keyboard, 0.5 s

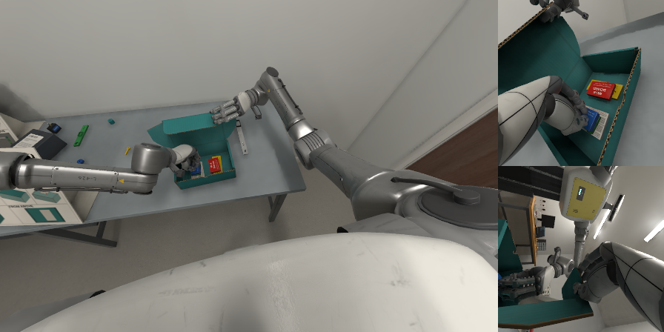R -119 431 475, -93 21 -30, 13 -58 -81, 14, tips 17 40 132, 24 72 135, 7 69 134, -11 69 131. L -229 599 372, 0 100 1, -37 1 -93, 1, tips 18 -43 132, 24 -59 134, 6 -62 134, -11 -65 131. Base. Head -13 58. Camera 648, 0 85 53, 100 0 0

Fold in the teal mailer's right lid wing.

R> a1 f10 i13 l1 x14 thumb 2 5 -2 index -1 -5 -1 middle 0 -3 -1 ring 0 -3 0 L> z8
